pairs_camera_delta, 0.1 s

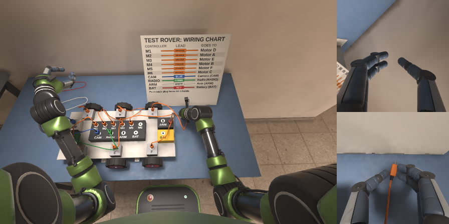R 120 -3 954, 19 -10 98, 97 -15 -20, 17, tips 0 -17 144, 12 17 146, -12 17 146. L -443 -169 704, 5 -57 82, -76 -56 -34, 21, tips 0 20 145, 12 -18 147, -12 -19 146. Base. Head -1 60. Camera 1647, 0 -50 -87

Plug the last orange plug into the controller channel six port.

R: position x=+0 y=+2 z=+2 rotation rx=+0.0 ry=-0.1 rz=+0.0 grip=+6 thumb thumb_x=+0 thumb_y=-4 thumb_z=+2 index index_x=+0 index_y=+3 index_z=+1 middle middle_x=+0 middle_y=+3 middle_z=+1 | L: position x=+0 y=+0 z=+0 grip=+1 thumb thumb_x=+0 thumb_y=+0 thumb_z=+0 index index_x=+0 index_y=+0 index_z=+0 middle middle_x=+0 middle_y=+0 middle_z=+0 | base forward=+0 left=+0 turn_left=+0.0
